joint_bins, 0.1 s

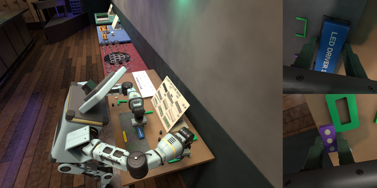R joints 134 47 -102 69 99 -92 27, 611 -392 93, -1 -1 -100, 10 100 -1, 23. L joints 118 3 -88 95 88 -92 2, 424 -68 26, -1 0 -100, 100 0 -1, 46. Torso joints 358. Base. Camera 248 -839 1018, 20 76 -62, 96 -27 -2

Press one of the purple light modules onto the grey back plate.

128 130 128 133 128 128 131 1 130 128 130 128 130 126 128 107 128 128 128 128
